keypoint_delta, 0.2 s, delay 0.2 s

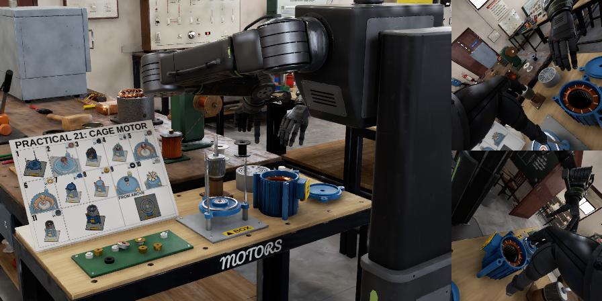R 209 459 1719, -17 97 -15, -47 -21 -86, 81, tips 13 -10 103, 18 89 104, 3 89 105, -10 90 102, -24 88 86. L 72 401 1596, -2 99 10, 24 10 -97, 81, tips 12 10 103, 18 -89 104, 3 -89 105, -10 -88 103, -23 -84 88. Base. Camera 1412, 0 27 96, 100 1 0

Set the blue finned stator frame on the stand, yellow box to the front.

R484520489485494474513507526t500519501i500481501m500480500r500480500l500488505 L546525492471500546521496490t500482501i500519501m500520500r500519500l500520504 B500500500
